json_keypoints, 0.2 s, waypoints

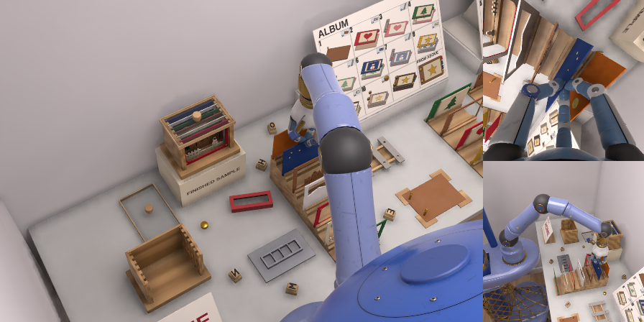R 520 -282 190, 0 0 -100, 99 -14 0, 0, tips 0 -8 146, 6 5 145, -5 5 146. Base. Camera -142 461 1424, 47 -37 -80, -63 -78 0
{"arm": {"points": [519.3, -281.6, 309.6, 509.7, -280.1, 189.6, 529.5, -282.9, 189.7], "thumb": [0.0, -7.6, 146.5], "index": [6.4, 5.2, 145.4], "middle": [-5.4, 5.1, 146.1]}, "base": [0.0, 0.0, 0.000]}

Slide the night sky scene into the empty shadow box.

{"arm": {"points": [519.6, -280.7, 314.4, 510.1, -279.2, 194.4, 529.9, -282.0, 194.4], "thumb": [0.0, 5.6, 139.8], "index": [-6.3, -4.7, 136.6], "middle": [8.0, -5.9, 135.6]}}
